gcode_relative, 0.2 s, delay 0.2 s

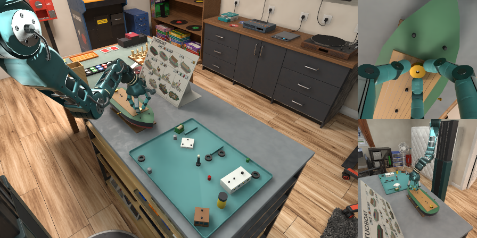R 490 272 937, 0 0 -100, -99 16 0, 24, tips 0 -21 151, 17 10 152, -17 10 152. Base. Camera 42 -527 1586, 52 58 -63, 75 -67 0

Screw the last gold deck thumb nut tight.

G91 G1 X0.0 Y0.0 Z0.0 A0.0 B0.0 C0.0 S18.6
M100 (thumb) 0.0 4.0 -1.1
M100 (index) -3.5 -1.8 -3.0
M100 (middle) 3.9 -2.0 -2.7
